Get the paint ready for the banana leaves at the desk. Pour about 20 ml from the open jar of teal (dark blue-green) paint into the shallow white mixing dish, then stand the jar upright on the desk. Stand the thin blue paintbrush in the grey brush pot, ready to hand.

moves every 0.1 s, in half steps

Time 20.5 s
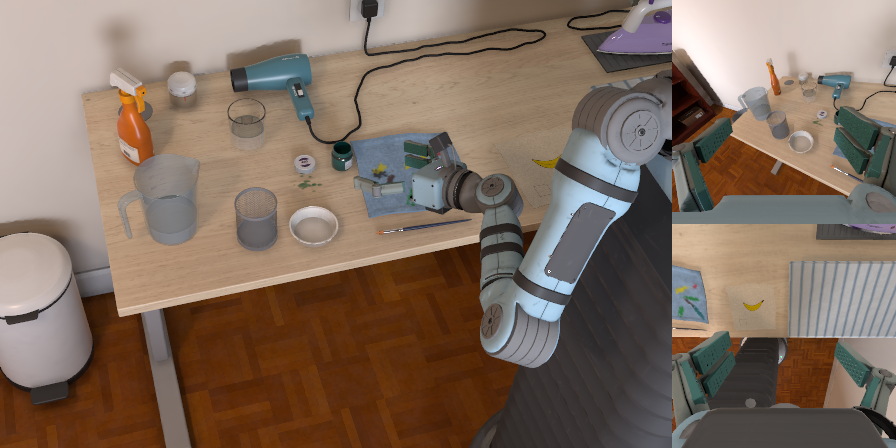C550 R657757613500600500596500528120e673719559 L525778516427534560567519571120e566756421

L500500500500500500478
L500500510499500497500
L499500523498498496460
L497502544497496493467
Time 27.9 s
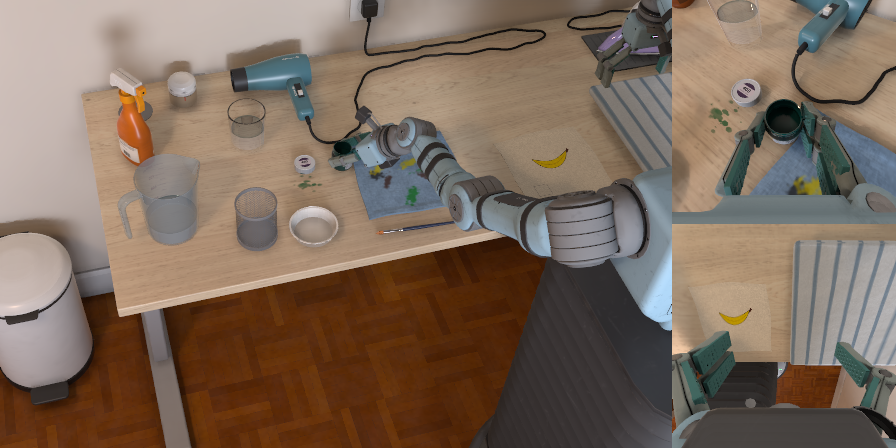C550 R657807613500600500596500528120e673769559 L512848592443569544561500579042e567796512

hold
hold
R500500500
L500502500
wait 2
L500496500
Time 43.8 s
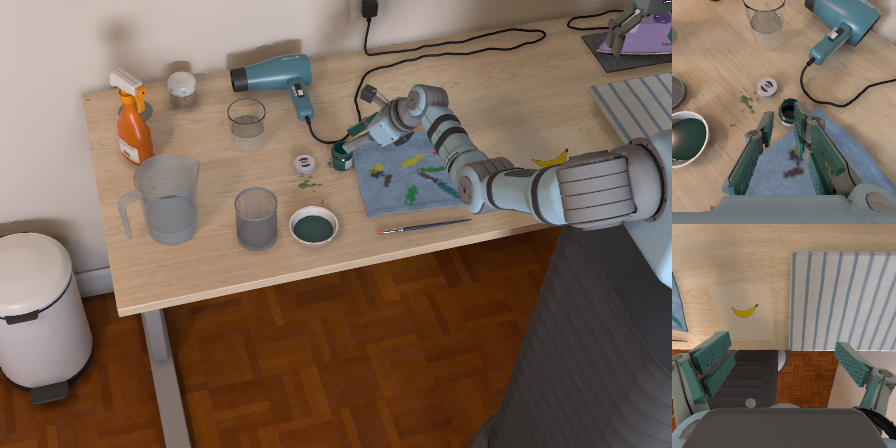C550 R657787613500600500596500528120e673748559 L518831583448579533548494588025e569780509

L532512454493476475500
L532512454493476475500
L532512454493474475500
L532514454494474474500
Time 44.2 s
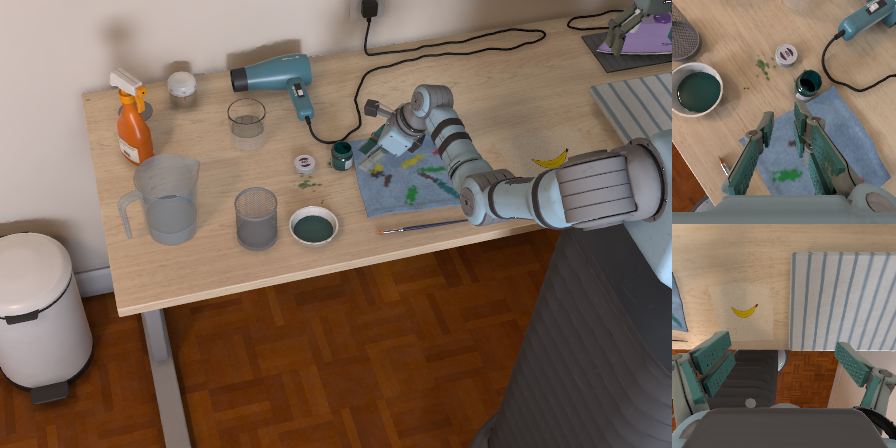C550 R657787613500600500596500528120e674748559 L525833574458588522530491595025e570784505

L530514453494474474500
L530512453493474475500
L533512452493474475500
L532514454493474475500
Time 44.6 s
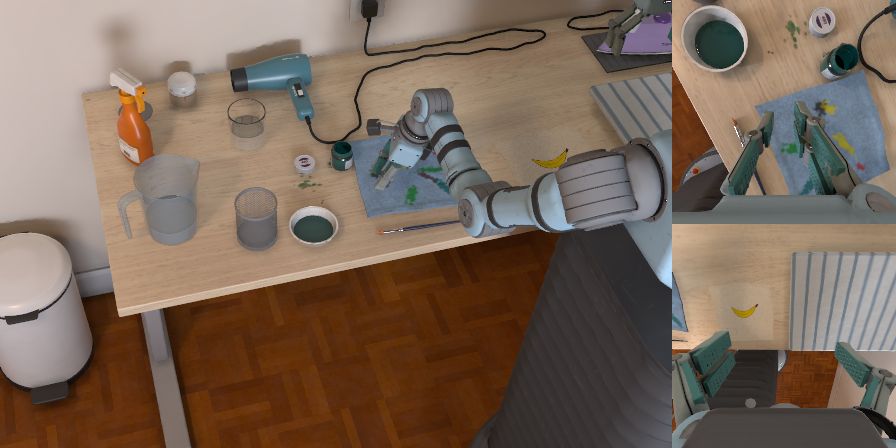C550 R657787613500600500596500528120e674748559 L532836564471595513511490599025e569787501

L532512454491474474500
L532512454492476473500
L533512455494476474500
L532512454493474475500
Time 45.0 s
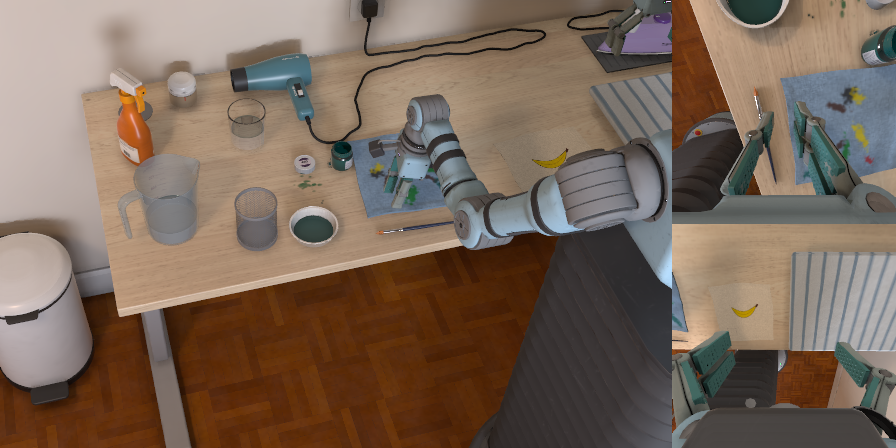C550 R657787613500600500596500528120e674748559 L539838555487599505492494599025e568789497

L529516457493476475500
L526522462493480478500
L518532474496486485500
L510540485497492491500
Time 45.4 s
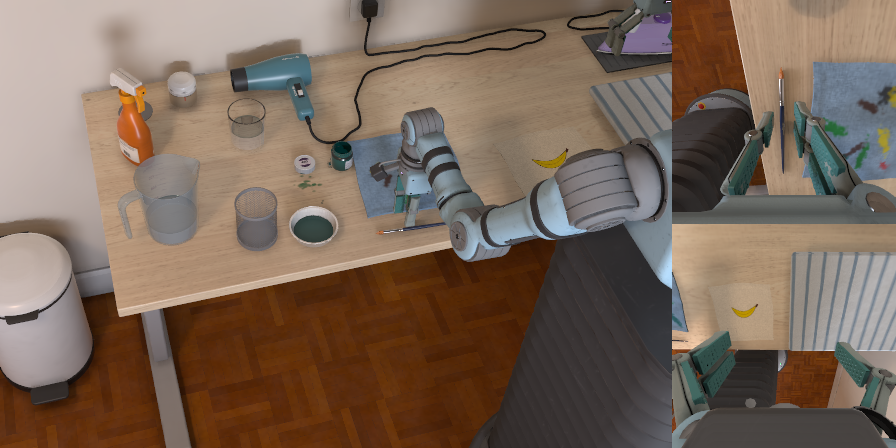C550 R657787613500600500596500528120e674748559 L543844548499600501479499598025e566791492

L503538495
L501526498
L501512498
hold
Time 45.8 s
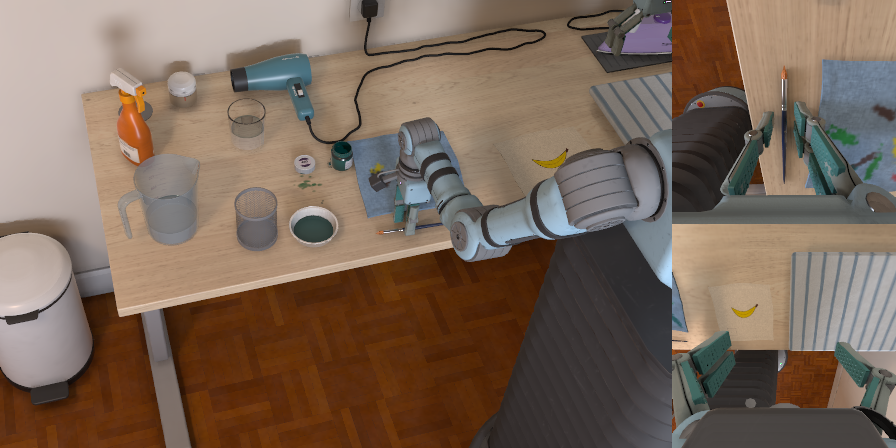C550 R657787613500600500596500528120e674748559 L544849548500600500478500598025e566791492

L500500500
hold
hold
L500504500
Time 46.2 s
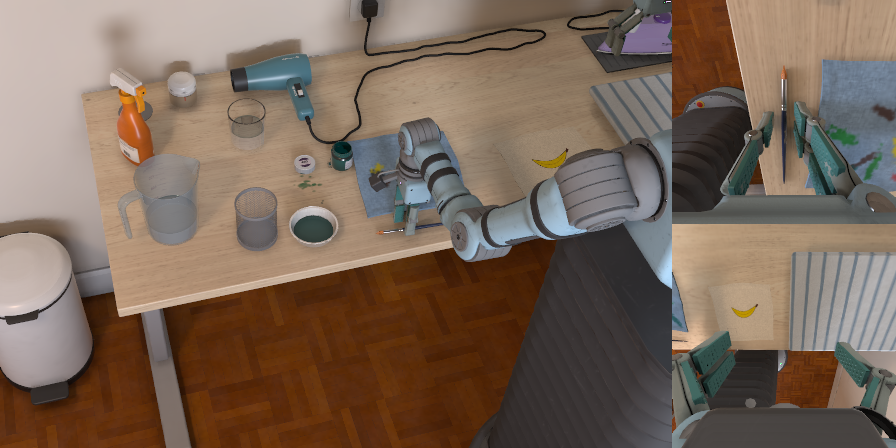C550 R657787613500600500596500528120e673748559 L544849548500600500478500598025e566791492

L500508500
L500510500
L500510500
L500510500
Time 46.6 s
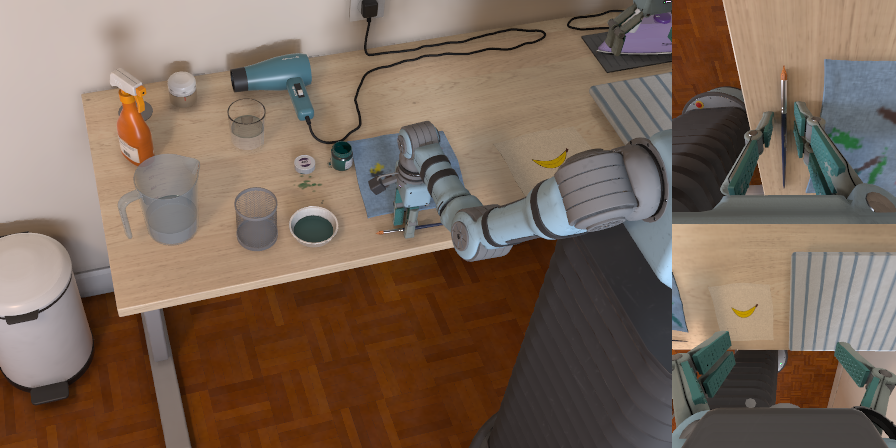C550 R657787613500600500596500528120e673748559 L544851548500600500478500598025e566791492

L500510500
L500500500
hold
hold
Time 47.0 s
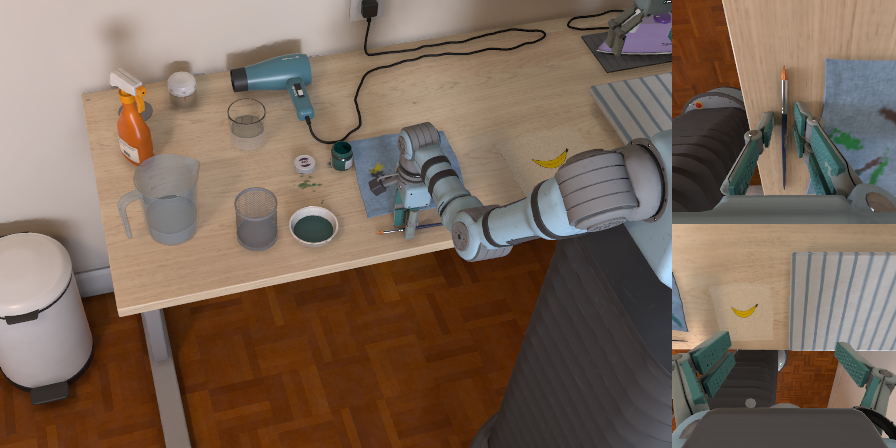C550 R657787613500600500596500528120e674748559 L544852548500600500478500598025e566791492

hold
hold
hold
L500500500500500500488
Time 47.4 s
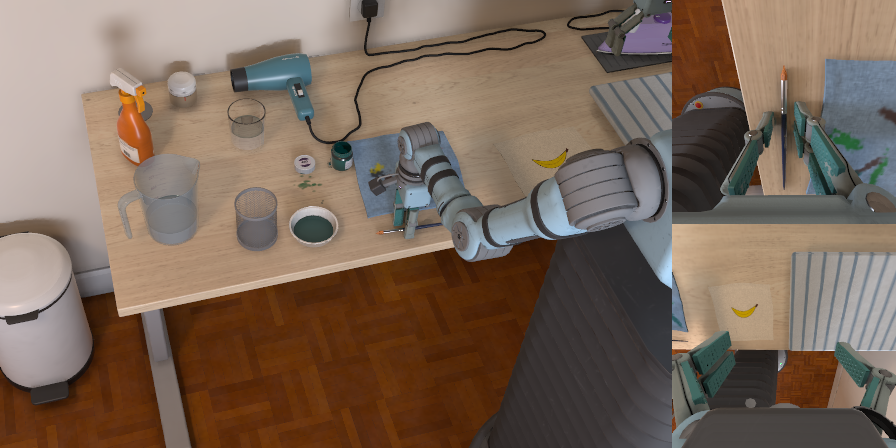C550 R657787613500600500596500528120e673748559 L544852548500600500478500598025e566791492

hold
hold
hold
L500500500500500500486
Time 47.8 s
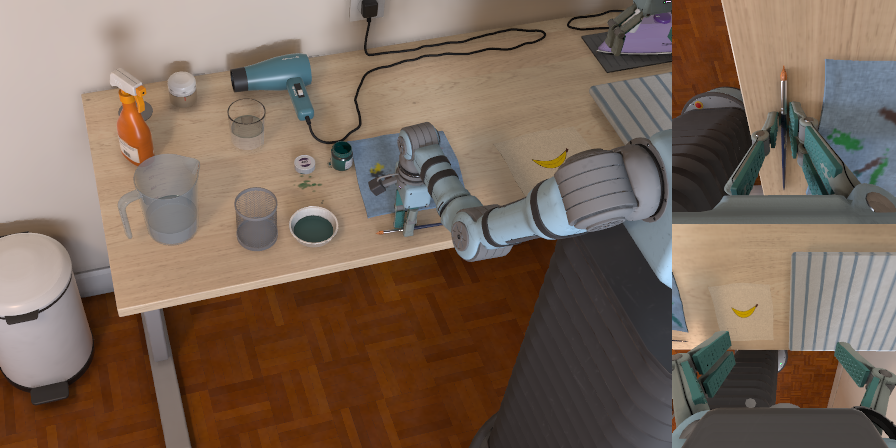C550 R657787613500600500596500528120e673748559 L544852548500600500478500598011e567791492

L500502500
hold
hold
L501502498
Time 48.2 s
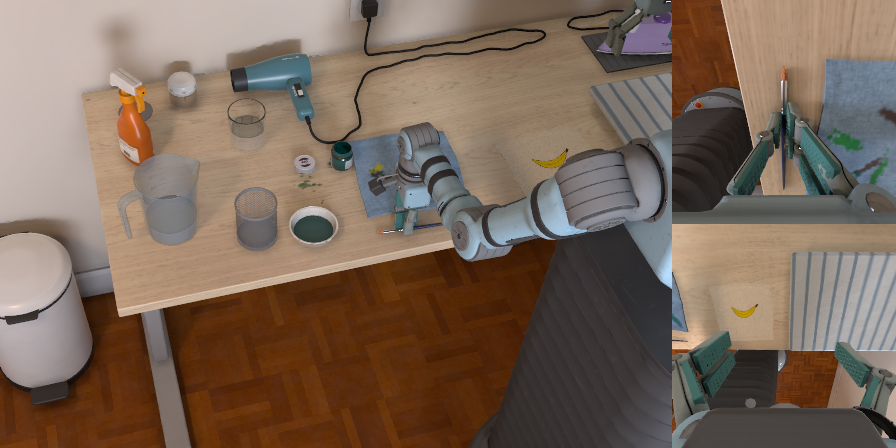C550 R657787613500600500596500528120e673748559 L544852548500600500478500598006e566791492

hold
hold
L500496500
L498486499
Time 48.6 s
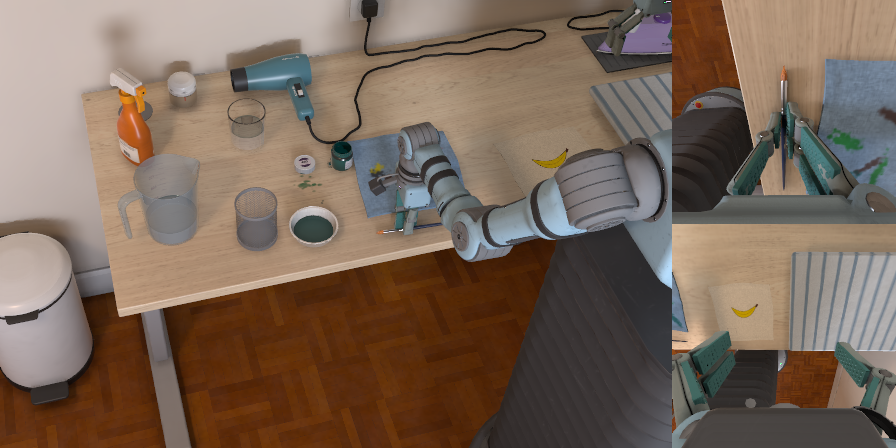C550 R657787613500600500596500528120e673748559 L544851548500600500478500598006e566791492

L493468500501500503500
L482454498499500504500
L463448497498502511500
L445444496496504517500
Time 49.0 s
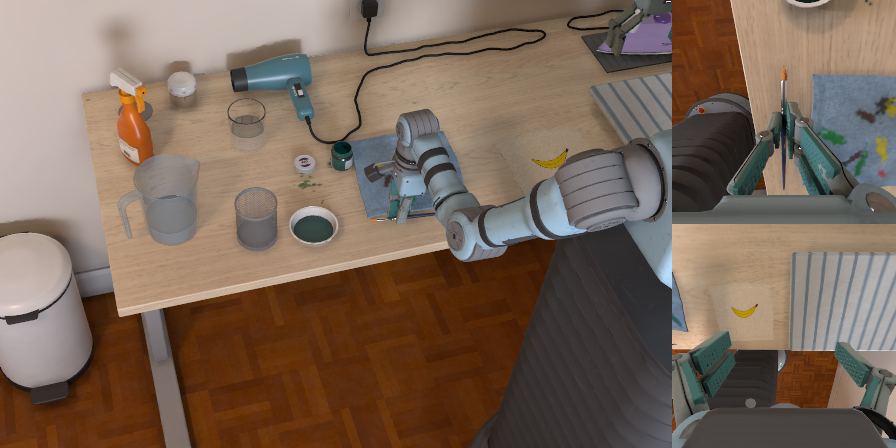C550 R657787613500600500596500528120e674748559 L538841547494600500479499598006e564790491

L430442496497506522500
L423442496496506527500
L417440494497506532500
L416436495497508537500
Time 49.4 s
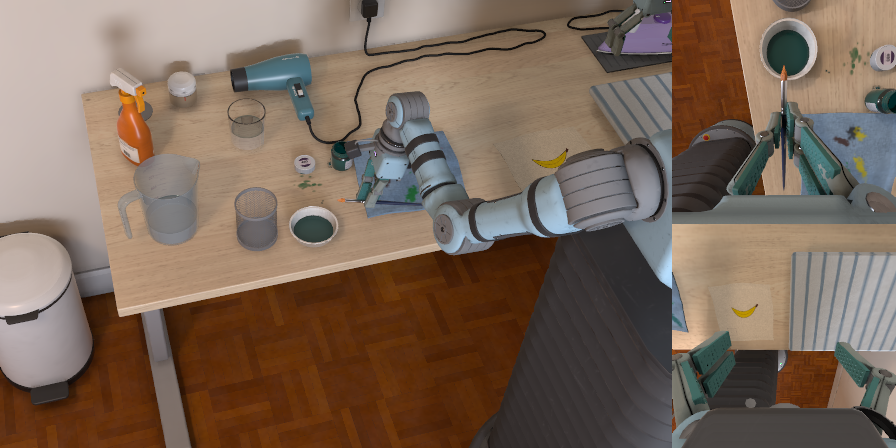C550 R657787613500600500596500528120e674748559 L522829546475597499484497599006e559787492

L419436495497508537500
L419436495496508538500
L414434494497508539500
L416434495497508537500
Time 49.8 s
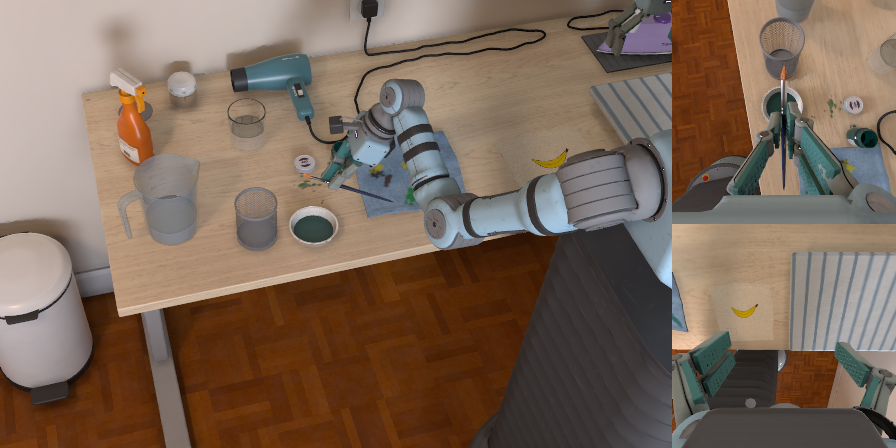C550 R657787613500600500596500528120e674748559 L505816545451587500491496600006e555784492

L414432494497508539500
L416432495497508539500
L419432495497508539500
L420434496498508538500
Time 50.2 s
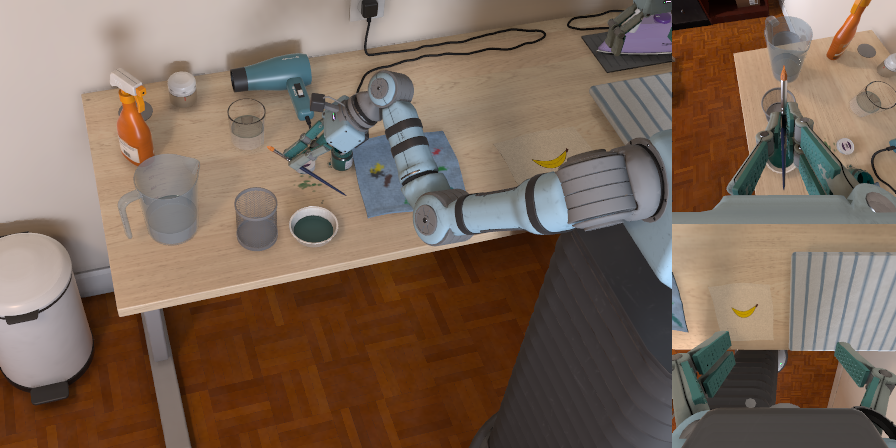C550 R657787613500600500596500528120e674748559 L487802544430572501498497600006e550781492

L419438495498508538500
L419444495498508535500
L420460496498508530500
L421476494499506526500
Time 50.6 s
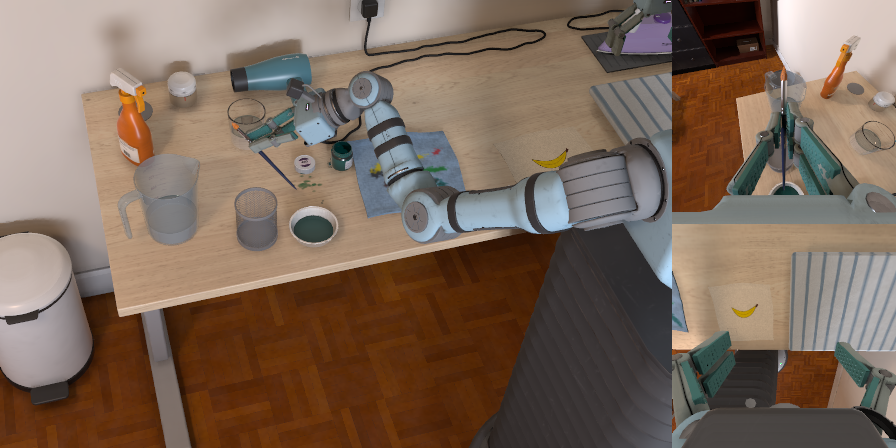C550 R657787613500600500596500528120e674748559 L470792543416555504504499600006e545778490

L426492495498504520500
L435500496500504514500
L450502495500504510500
L469502496502504508500
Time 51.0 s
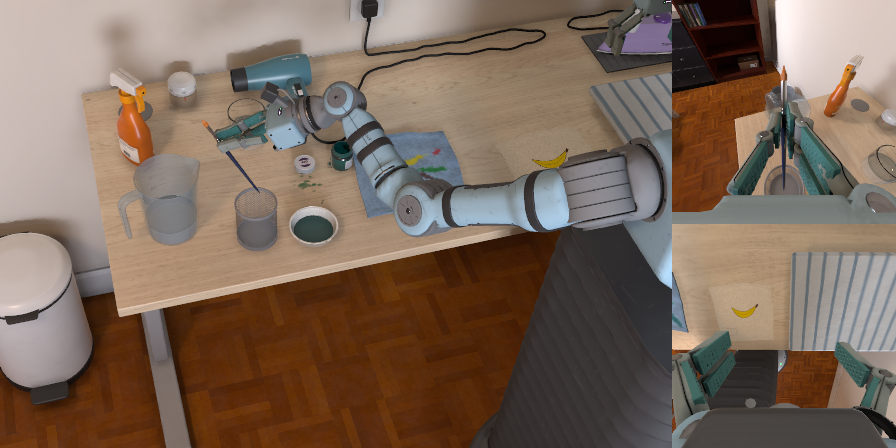C550 R657787613500600500596500528120e674748559 L457792542412547505505500600006e542774490

L484500499
hold
hold
hold
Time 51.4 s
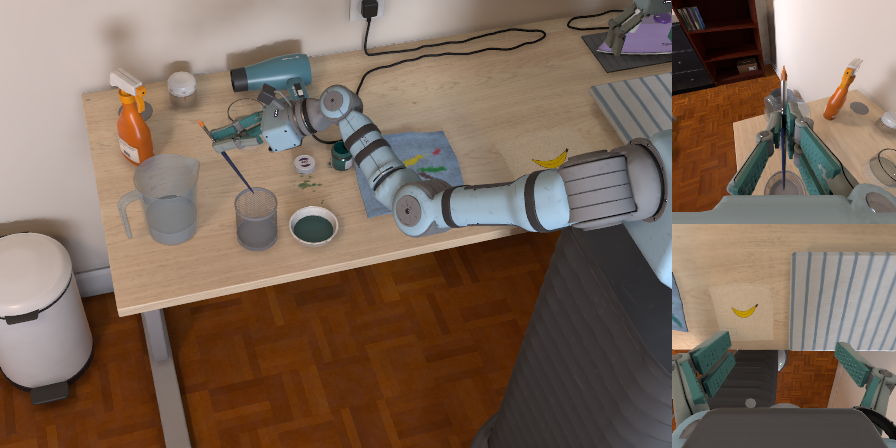C550 R657787613500600500596500528120e674748559 L456792542411545506506500600006e541774490

L501508498
L501520498
L503538499
L504550501
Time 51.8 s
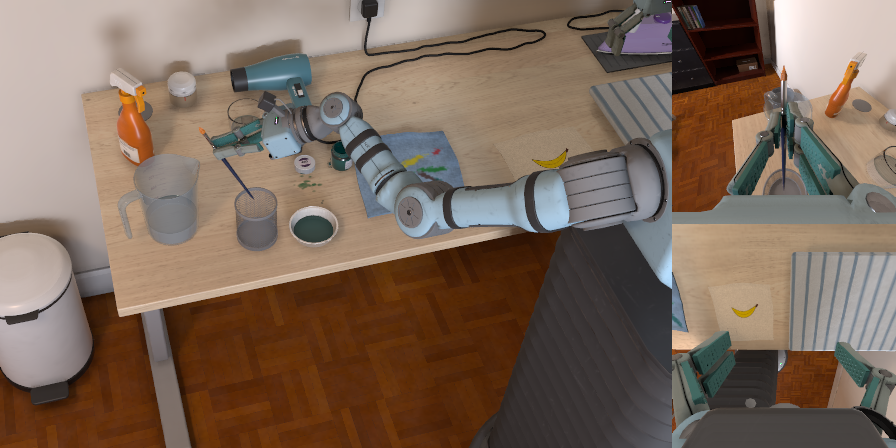C550 R657787613500600500596500528120e673748559 L456798542411545505506500600006e542775490

L512560501
L517560500
L521560498
L523558499
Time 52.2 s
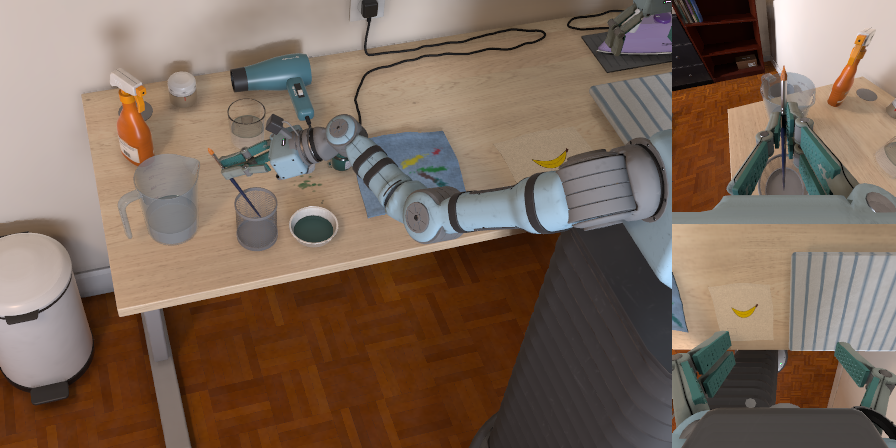C550 R657787613500600500596500528120e673748559 L460811542411545506506500600006e546778490

L523554499
L520548499
L513538499
L508530498
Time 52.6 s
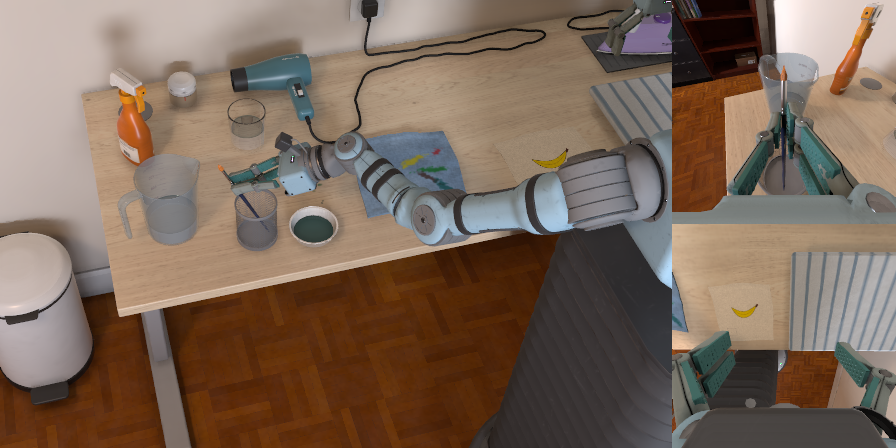C550 R657787613500600500596500528120e673748559 L463820542411545506506500600006e549781491

L506518499
L503510499
hold
hold
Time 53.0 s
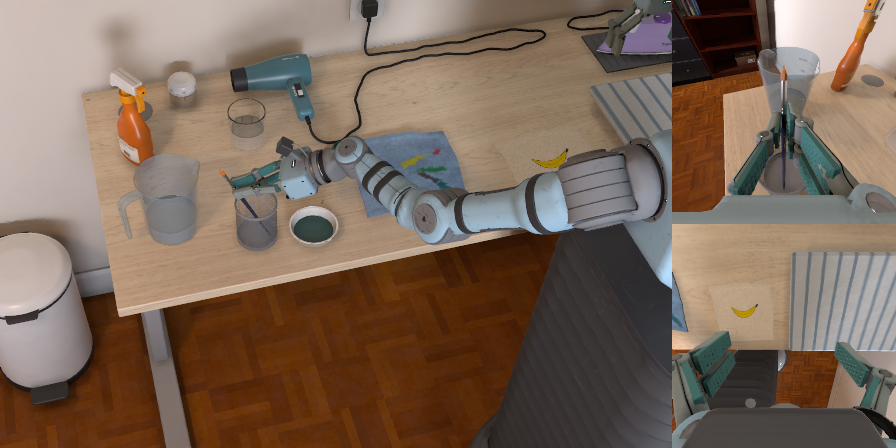C550 R657787613500600500596500528120e673748559 L464822542411545506506500600006e550781492

hold
L500498500500500500514
L500500500500500500503
L501498498500500500523
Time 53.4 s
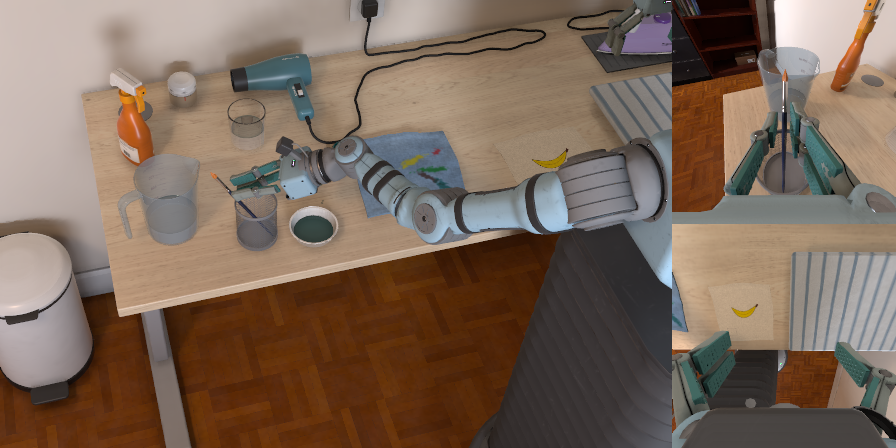C550 R657787613500600500596500528120e673748559 L464822542411545506506500600011e550781492

L503498499
L513494499500500500536
L526486498
L538474497499500502518
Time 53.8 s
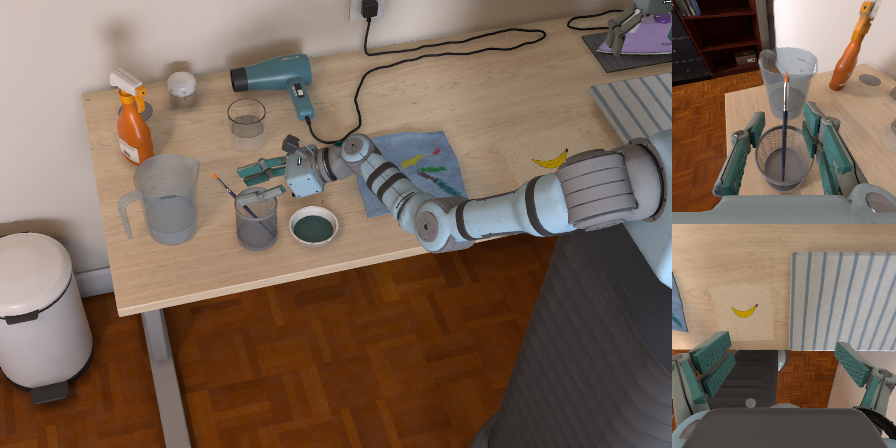C550 R657787613500600500596500528120e673748559 L467820542411546506506500600051e551783490

L549460495
L555450494500500500519
L555442494
L547446496499498502509
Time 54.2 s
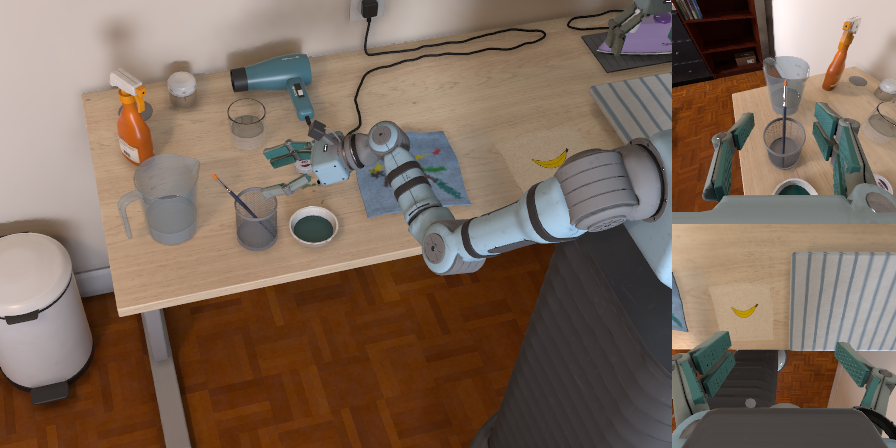C550 R657787613500600500596500528120e673748559 L479809541411546507508500600077e554789482

L533460498
L517476500
L507490500
hold
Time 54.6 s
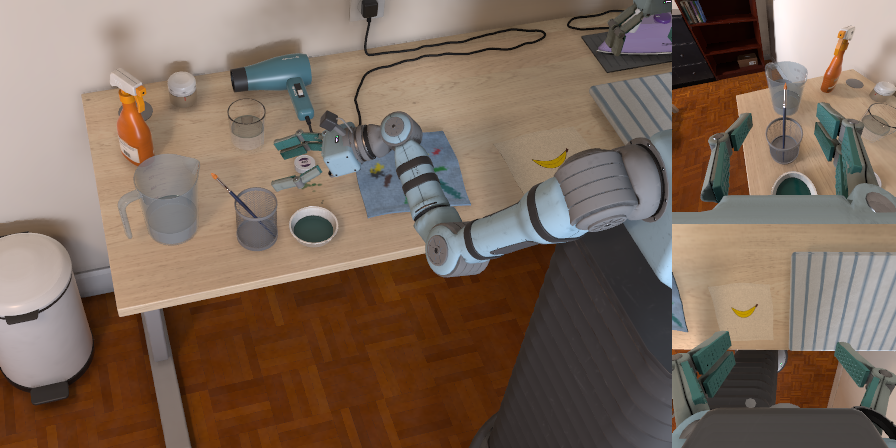C550 R657787613500600500596500528120e673748559 L483805541411545506507500600079e555790482

hold
hold
hold
hold
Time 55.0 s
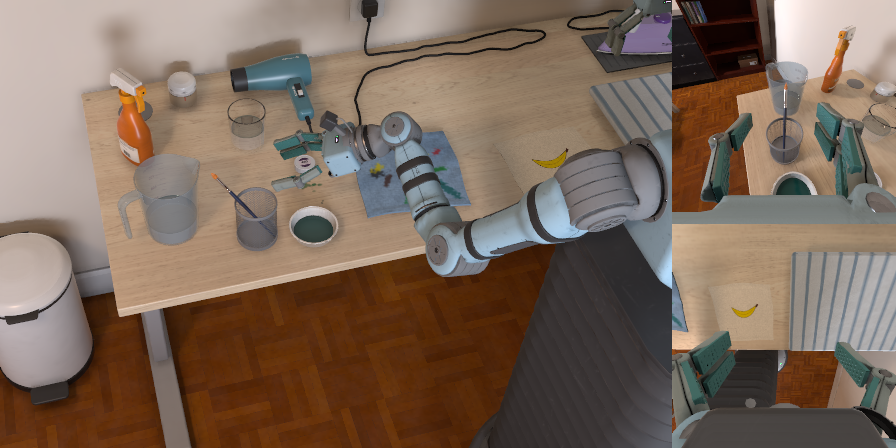C550 R657787613500600500596500528120e673748559 L482805541411545505506500600079e555790482

hold
hold
hold
hold
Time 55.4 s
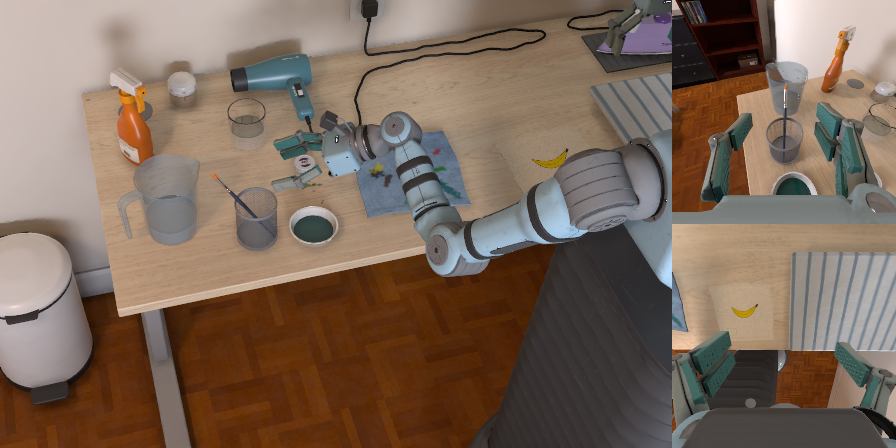C550 R657787613500600500596500528120e673748559 L482805541411545505506500600079e555790482

hold
hold
hold
hold
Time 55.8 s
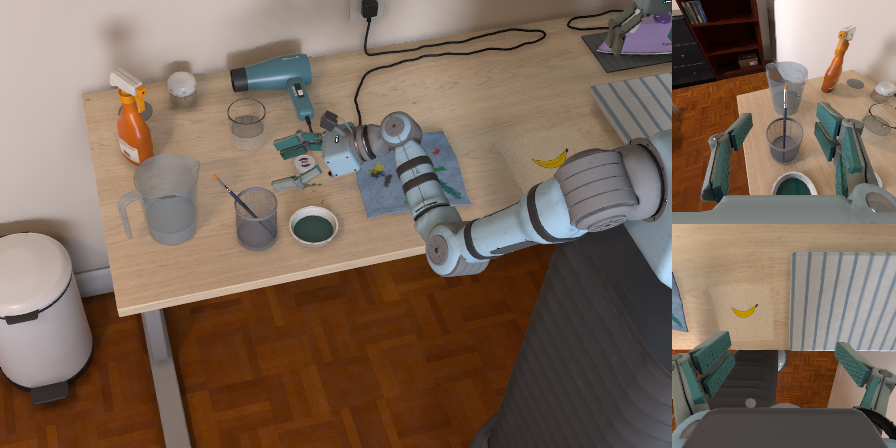C550 R657787613500600500596500528120e673748559 L482805541411545505506500600079e555790482

hold
hold
hold
hold
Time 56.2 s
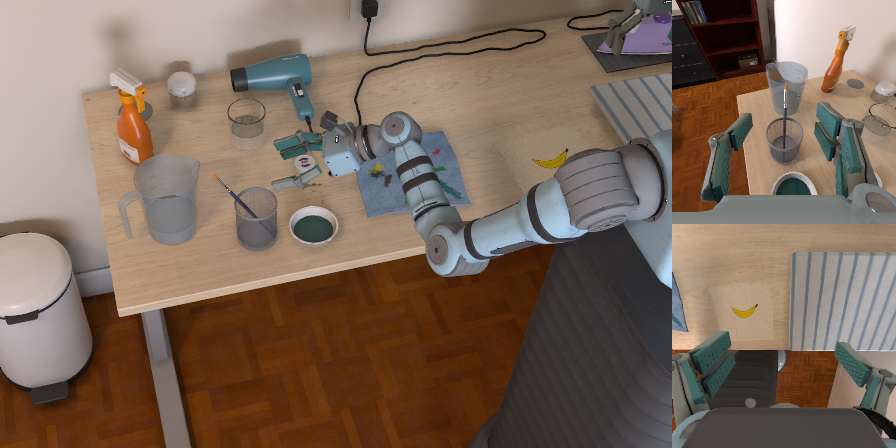C550 R657787613500600500596500528120e673748559 L482805541411545505506500600079e555790482

done
